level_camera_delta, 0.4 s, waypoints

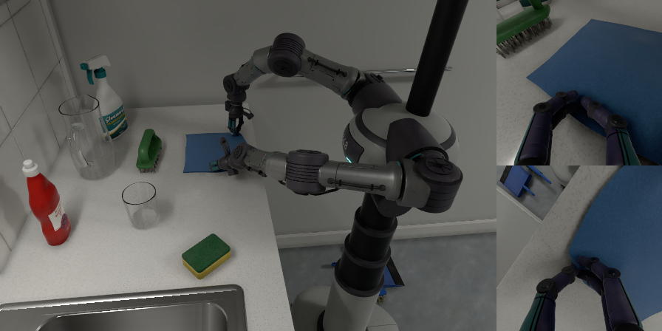R -35 695 1051, -1 100 -2, -62 -3 -79, 0, tips 0 -3 96, 8 4 97, -8 0 95. L -92 700 879, -55 62 57, 79 17 58, 3, tips 0 8 96, 8 -7 96, -8 -7 97. Camera 715, 0 62 78, 100 -1 0

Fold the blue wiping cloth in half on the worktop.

R498502496500500500500t500508496i500492497m500499499 L500501500500500500501t500500500i500500500m500498501
